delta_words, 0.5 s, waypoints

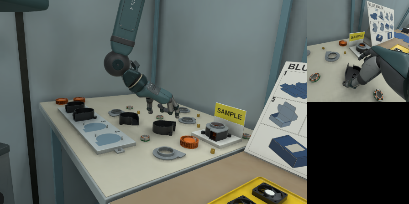R 47 219 722, 20 84 50, 93 0 -37, 56, tips 15 -2 124, 15 95 125, 6 44 74. Base. Camera 286, 1 24 97, 100 -5 0

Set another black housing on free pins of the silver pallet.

R down 41 near 2 open 1t499500500i499500500m500500500 B500500500
